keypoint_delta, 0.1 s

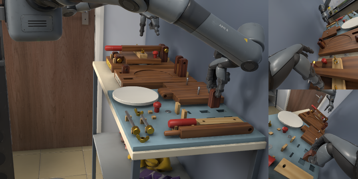R 283 332 939, -1 100 3, -24 -3 97, 17, tips 17 29 123, 25 62 125, 6 63 124, -13 40 59. L 98 268 1582, 15 98 -14, -72 21 66, 71, tips 17 13 122, 29 -106 124, 6 -44 75, -13 -40 67. Base. Camera 1246, 2 34 94, 100 -6 0

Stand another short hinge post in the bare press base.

R469478533497500515504501487t502516495i499490497m500494498r500501498 L500500500496501504502499498t500500500i500500500m500500500r500500500 B500500500
